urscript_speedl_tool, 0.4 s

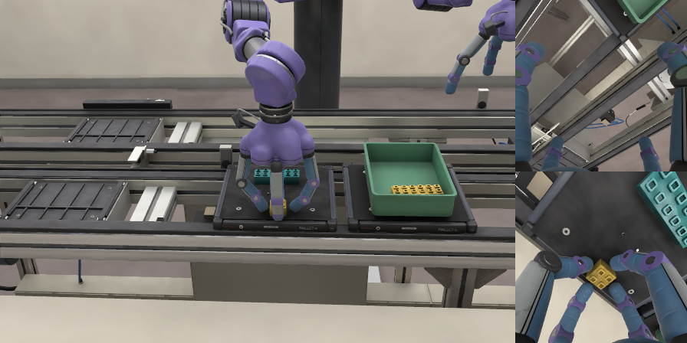R 21 598 969, 1 100 0, 100 -1 -5, 41, tips 0 -30 179, 32 0 179, 0 31 179, -31 0 179. L 502 442 1157, 0 100 0, -100 0 4, 195, tips 0 110 179, 110 0 179, 0 -110 179, -110 0 179. Camera 652, -2 48 88, 100 3 0

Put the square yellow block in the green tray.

speedl(in_tool([0.000, 0.000, 0.000, 0.00, 0.00, 0.00]), a=5) # right
rq_move(238) # right
set_thumb([0.000, 0.020, -0.009]) # right
set_index([-0.027, 0.000, -0.014]) # right
set_middle([0.000, -0.029, -0.015]) # right
set_ring([0.028, 0.000, -0.014]) # right
speedl(in_tool([0.000, 0.000, 0.000, 0.00, 0.00, 0.00]), a=5) # left
rq_move(0) # left
set_thumb([0.000, 0.000, 0.000]) # left
set_index([0.000, 0.000, 0.000]) # left
set_middle([0.000, 0.000, 0.000]) # left
set_ring([0.000, 0.000, 0.000]) # left
